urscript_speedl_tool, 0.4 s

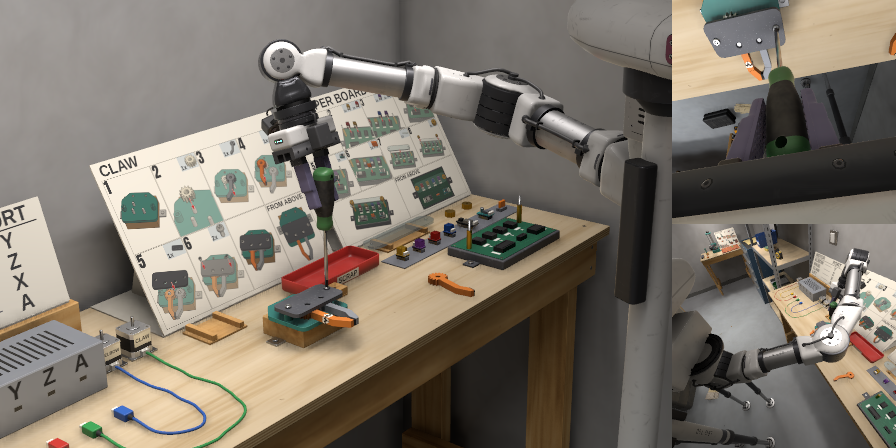R -39 579 1678, 26 94 -22, 63 1 78, 33. Camera 796, -1 35 94, 100 3 0

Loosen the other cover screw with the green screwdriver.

speedl(in_tool([0.002, -0.004, -0.001, -0.20, -0.01, -0.52]), a=5)
rq_move(254)
